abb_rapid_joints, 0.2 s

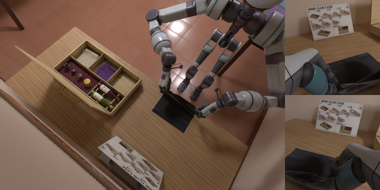R joints 60 53 -47 118 47 -62 64, 675 -150 924, -2 42 -91, 100 -2 -3, 0, tips 22 52 151, 30 68 154, 6 67 153. L joints 58 47 -44 117 46 -66 60, 679 114 925, -5 -42 -91, -100 2 4, 0, tips 18 -48 153, 29 -60 154, 6 -61 155. Torso joints 482. Base. Camera 1333 -40 2197, -37 -17 -91, -58 81 8
T_ROB_R: MoveAbsJ [59.5,53.3,-46.6,118.4,46.6,-61.5,63.8], vmax, fine, tool0;
T_ROB_R: g_MoveTo 0.0;
T_ROB_R: Set_thumb [21.6,51.5,151.5];
T_ROB_R: Set_index [30.3,68.2,154.4];
T_ROB_R: Set_middle [6.1,66.7,153.1];
T_ROB_L: MoveAbsJ [58.4,47.1,-43.7,117.3,45.6,-66.3,60.1], vmax, fine, tool0;
T_ROB_L: g_MoveTo 0.0;
T_ROB_L: Set_thumb [17.6,-47.7,153.3];
T_ROB_L: Set_index [29.4,-60.4,154.2];
T_ROB_L: Set_middle [5.7,-61.1,154.8];
Set_torso [482.1];
Set_base [0.0,0.0,0.0];

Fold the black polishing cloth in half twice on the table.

T_ROB_R: MoveAbsJ [63.1,51.1,-47.2,113.8,53.5,-66.1,61.1], vmax, fine, tool0;
T_ROB_R: g_MoveTo 0.1;
T_ROB_R: Set_thumb [22.5,57.2,149.6];
T_ROB_R: Set_index [29.5,61.2,151.9];
T_ROB_R: Set_middle [6.2,66.4,152.2];
T_ROB_L: MoveAbsJ [61.8,45.1,-44.2,112.8,51.6,-70.5,58.2], vmax, fine, tool0;
T_ROB_L: Set_thumb [22.3,-61.3,149.2];
T_ROB_L: Set_index [28.9,-52.5,151.2];
T_ROB_L: Set_middle [6.3,-56.2,152.3];
